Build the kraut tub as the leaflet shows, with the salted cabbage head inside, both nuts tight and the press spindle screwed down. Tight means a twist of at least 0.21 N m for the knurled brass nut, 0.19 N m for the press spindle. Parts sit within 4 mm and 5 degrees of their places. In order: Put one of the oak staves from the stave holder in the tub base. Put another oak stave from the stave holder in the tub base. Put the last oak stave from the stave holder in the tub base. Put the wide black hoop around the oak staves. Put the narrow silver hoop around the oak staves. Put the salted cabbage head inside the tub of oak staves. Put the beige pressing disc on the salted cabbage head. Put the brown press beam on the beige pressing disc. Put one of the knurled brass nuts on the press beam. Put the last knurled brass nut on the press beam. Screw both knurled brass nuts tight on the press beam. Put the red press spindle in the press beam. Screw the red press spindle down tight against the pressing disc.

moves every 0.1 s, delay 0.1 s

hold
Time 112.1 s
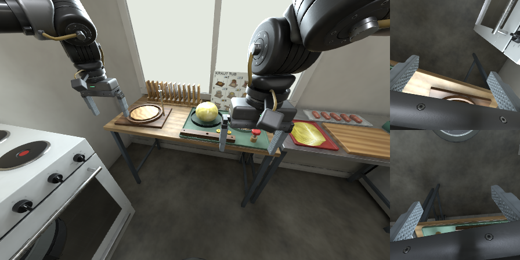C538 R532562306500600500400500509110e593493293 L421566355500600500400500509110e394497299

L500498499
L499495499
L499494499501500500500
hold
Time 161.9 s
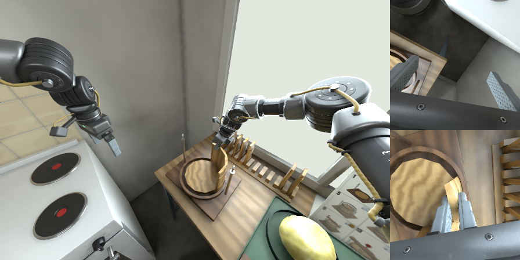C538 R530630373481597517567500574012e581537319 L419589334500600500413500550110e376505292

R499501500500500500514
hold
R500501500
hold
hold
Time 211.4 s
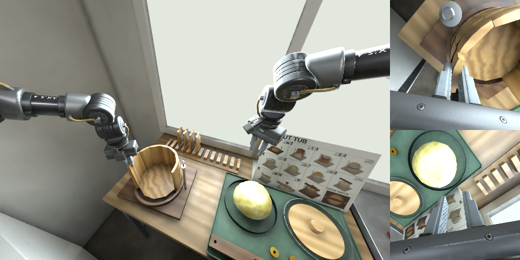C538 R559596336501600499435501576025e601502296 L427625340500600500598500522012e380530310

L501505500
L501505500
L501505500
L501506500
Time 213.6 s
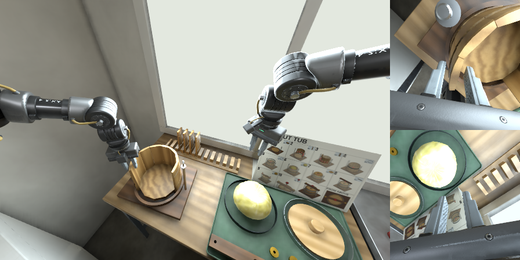C538 R559596336501600499435501576025e601502296 L427627341500600500598500522030e380531311

L512478517502504501500
L521483529503507501500
L528485538504510501500
L532485544505511500500e539488518
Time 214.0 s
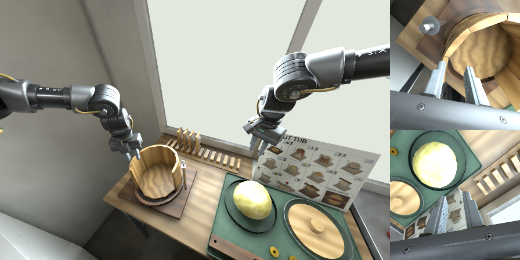C538 R559595336501600499435501576025e601502296 L432618348500600503599500516030e386526314

L533487546505512500500
L533491546506512500500
L534496547506512500500
L534501549506512500500
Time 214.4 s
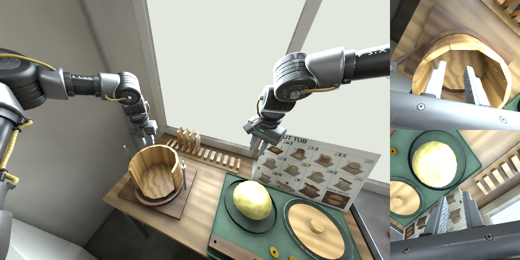C538 R559596336501600499435501576025e601502296 L445613367500600509600500499030e402523321

L534506548506512499500
L534509548506512499500
L534511547506512499500
L533513547506512499500
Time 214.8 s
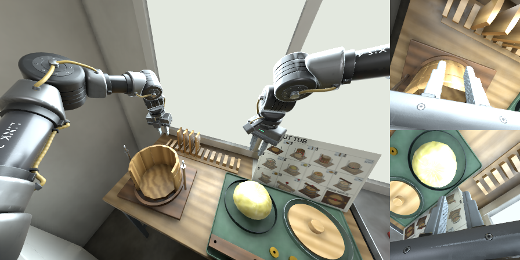C538 R559596336501600499435501576025e601502296 L460614387504599516598499481030e422528328

L530514543505511498500
L526513536504509498500
L519510526504506499500
L512506517503504500500
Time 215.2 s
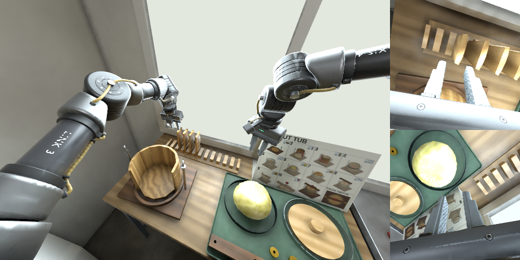C538 R559596336501600499435501576025e601502296 L473619405509597521594499466030e443539332

L504503508502502500500
hold
hold
hold
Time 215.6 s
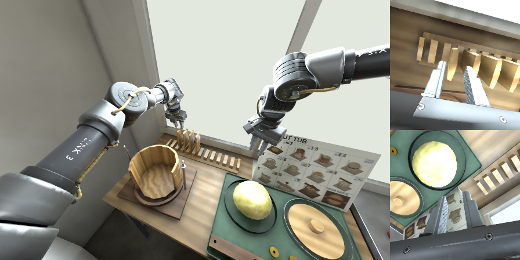C538 R559596336500600499435501576025e601502296 L476621409510597523593500462030e450544332

L500505501
L501510501
L501517500
L500521501
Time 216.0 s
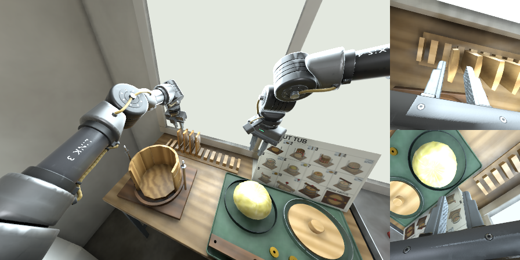C538 R559596336500600499435501576025e601502296 L476623410510597524593500463030e451546332

L499520501
L499514501500500500470
hold
L500501499
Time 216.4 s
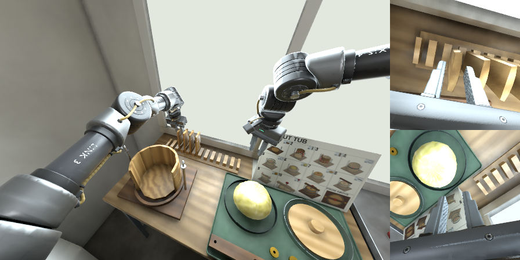C538 R559596336501600499435501576025e601502296 L476631410510597523593500463030e452551332

hold
hold
hold
L500499501
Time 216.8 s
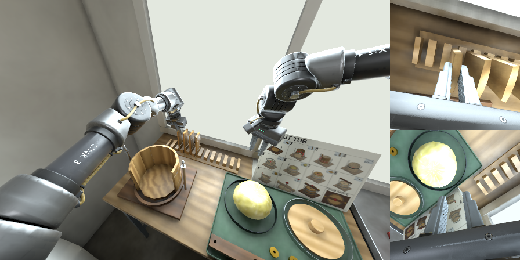C538 R559595336501600499435501576025e601502296 L476632410510597523593500462012e451551332

L500493501
L500484500
L500469500
L500456500
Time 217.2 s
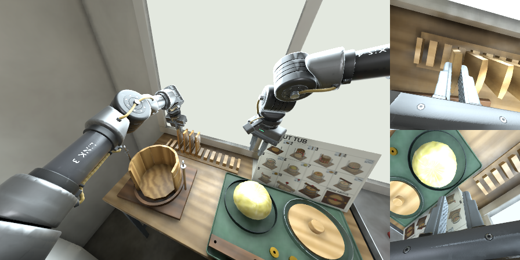C538 R559596336500600499435501576025e601502296 L476627410510597524593500462012e451550332

L500446499
L500441498
L497440493
L493442485
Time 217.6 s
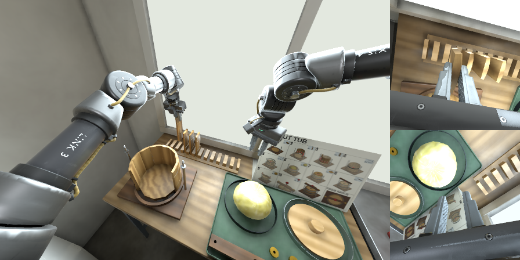C538 R559596336500600499435501576025e601502296 L476604410510597524593500463012e452537330

L489448474
L486454463500503500500
L483465453500512500500
L483478446499521500500
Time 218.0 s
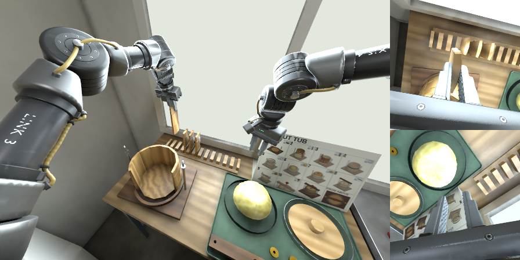C538 R559596336500600499435501576025e601502296 L472583398510596524591500459012e439516325

L482490442499528500500
L482498440499533500500
L483504440499536499500
L484508440498538499500
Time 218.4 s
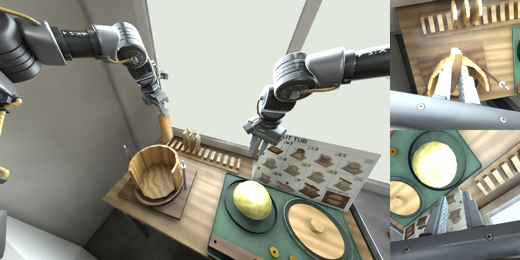C538 R559596336500600499435501576025e601502296 L464579373519597518567501425012e412506315

L483515441499538500500
L483521442499538500500
L483527444499538500500
L484531445499538500500
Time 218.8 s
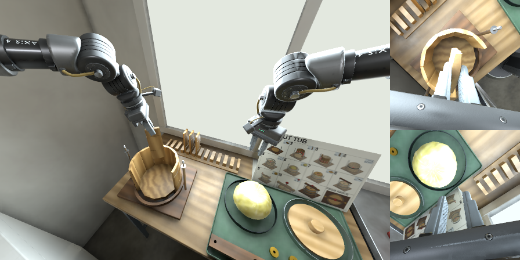C538 R559595336500600499435501576025e601502296 L457586349525597505518501402012e392507307

L484535447499537500500
L484537451499536500500
L485539452499536500500
L485538455499535500500e491516502
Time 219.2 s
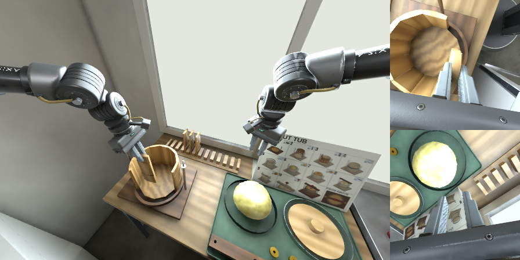C538 R559595336500600499435501576025e601502296 L450601327524597491465501406012e382514304

L484535464499530500500e493517504
L483529476499525500500e491523505
L480521497500516500500e490522502
L478515515500508500500
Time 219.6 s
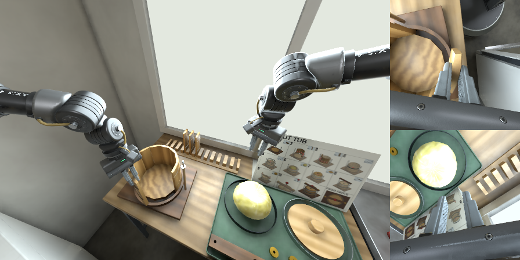C538 R559596336500600499435501576025e601502296 L443615314518597482430500429012e377523305

L479512525
L482511525
L487509520
L491508514e498513503
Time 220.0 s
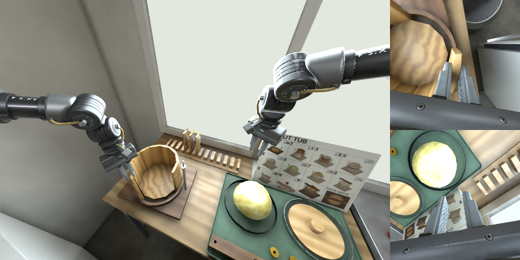C538 R559596336501600499435501576025e601502296 L435620324518596481427500432012e375528305

L496504507e498511502
hold
hold
hold
hold
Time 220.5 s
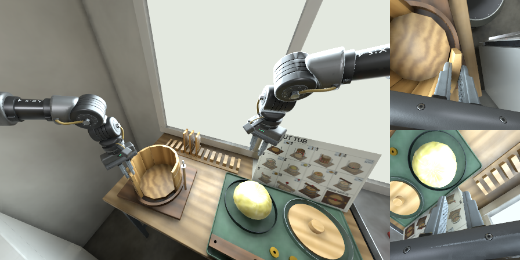C538 R559595336501600499435501576025e601502296 L433622327518597481427500432012e374531306

hold
L500501501
L501503501
L501504501
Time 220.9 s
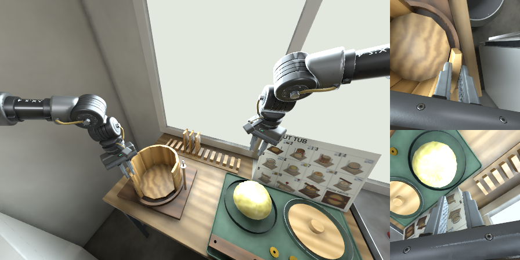C538 R559595336501600499435501576025e601502296 L433622327518597481427500432012e374531306

L501505501
L501505501
L501505500
L500505500
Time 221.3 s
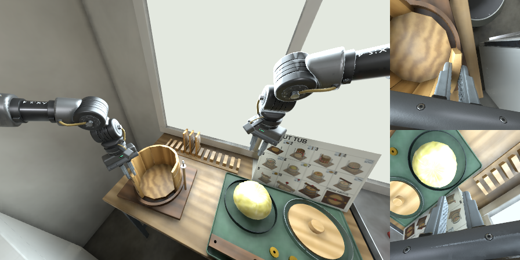C538 R559595336501600499435501576025e601502296 L434624327518597481427500432012e375533307

L500506500
L501506500
L501505500
L501505501
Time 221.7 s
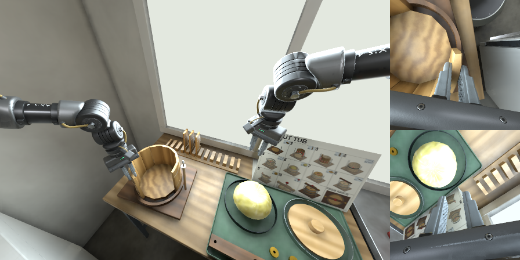C538 R559595336501600499435501576025e601502296 L434627327518597481427500431012e375534308

L501505501
L501505500
L501505500
L500500500
